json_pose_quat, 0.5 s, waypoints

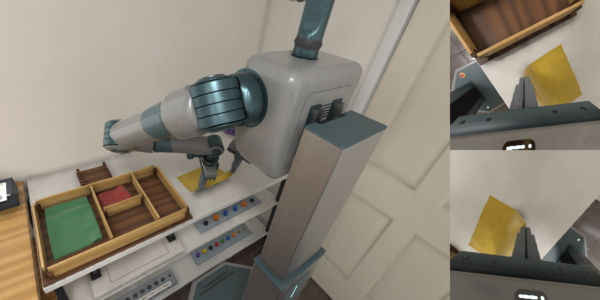R 377 -155 75, 23 0 -97, -88 -42 -21, 2. L 367 46 72, 22 1 -98, 92 -33 21, 2. Base. Camera -319 550 855, 62 -56 -56, -60 -79 12
{"right": {"position": [0.377, -0.155, 0.075], "rotation": [0.064, -0.837, 0.535, -0.098], "gripper": 0.002}, "left": {"position": [0.367, 0.046, 0.072], "rotation": [0.061, 0.812, 0.573, 0.093], "gripper": 0.002}, "base": [0.000, 0.000, 0.000]}

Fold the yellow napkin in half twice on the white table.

{"right": {"position": [0.416, -0.153, 0.095], "rotation": [0.037, -0.770, 0.635, -0.047], "gripper": 0.000}, "left": {"position": [0.407, 0.047, 0.091], "rotation": [0.033, 0.741, 0.669, 0.046], "gripper": 0.000}}
